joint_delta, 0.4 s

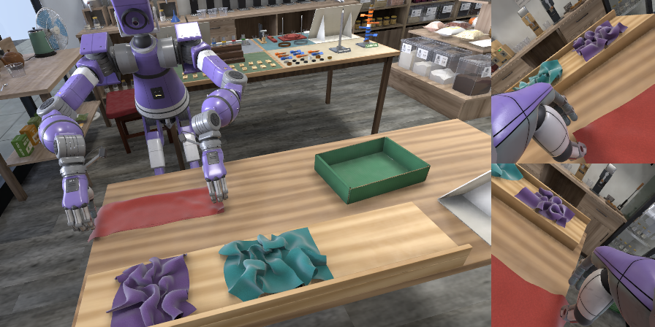R joints 99 30 -67 61 48 -56 33, 728 -203 60, 5 0 -100, 100 0 5, 36, tips 15 22 124, 21 72 125, 4 72 125, -13 72 122. L joints 101 28 -73 64 47 -58 41, 718 162 58, 4 0 -100, -100 0 -4, 39, tips 15 -20 125, 21 -74 126, 4 -74 126, -13 -74 121. Torso joints 383. Base. Camera 1447 140 658, -81 14 -57, 22 97 -7

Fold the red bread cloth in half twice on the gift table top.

R487601519705479423581501t500500500i500500500m500500500r500500500 L500588516680470435570501t500501500i500500500m500500500r500499500 B500500500
